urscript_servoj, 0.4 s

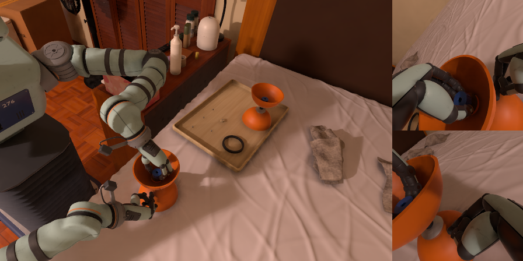R joints 82 35 -56 89 -124 48 -105, 609 102 50, -28 85 -46, 94 13 -33, 0, tips 18 37 67, 15 38 104, 5 37 62. L joints 99 61 -62 113 93 -111 116, 604 139 117, 0 0 -100, -99 -15 0, 20, tips 14 -23 104, 18 -56 105, 3 -55 105. Torso joints 80. Base. Camera 837 -127 687, -29 61 -74, 85 52 9
servoj([1.4245, 0.6188, -0.9690, 1.5546, -2.1689, 0.8319, -1.8275]) # right
rq_move(255) # right
set_thumb([0.018, 0.037, 0.067]) # right
set_index([0.015, 0.038, 0.104]) # right
set_middle([0.005, 0.037, 0.062]) # right
servoj([1.7256, 1.0698, -1.0744, 1.9707, 1.6314, -1.9291, 2.0229]) # left
rq_move(192) # left
set_thumb([0.014, -0.023, 0.104]) # left
set_index([0.018, -0.056, 0.105]) # left
set_middle([0.003, -0.055, 0.105]) # left
set_torso([0.080])
set_base([0.000, 0.000, 0.0000])

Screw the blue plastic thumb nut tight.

servoj([1.4218, 0.6133, -0.9713, 1.5455, -2.1675, 0.8278, -1.8316]) # right
set_thumb([0.018, 0.037, 0.068]) # right
set_index([0.013, 0.049, 0.107]) # right
servoj([1.5054, 1.1371, -0.8242, 1.9228, 1.6579, -1.4996, 1.0226]) # left
rq_move(242) # left
set_thumb([0.013, -0.034, 0.101]) # left
set_index([0.017, -0.047, 0.103]) # left
set_middle([0.003, -0.051, 0.104]) # left
